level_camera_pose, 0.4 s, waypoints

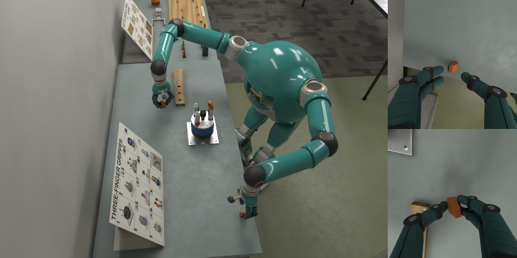R -154 1077 1072, 2 100 1, -95 2 -32, 13, tips 0 -15 144, 12 16 146, -12 13 145. L 199 1066 498, 0 100 0, -30 0 95, 32, tips 0 25 145, 12 -24 146, -12 -24 147. Base. Camera 1153, 0 77 64, 100 0 0
R461769518502600501405502468013t500500500i500500500m500500500 L550767374500600500470500595032t500500500i500500500m500500500 B500500500

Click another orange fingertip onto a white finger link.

R469761513502600501404502528000t500519492i500482493m500487495 L550767374500600500471500596032m500501500
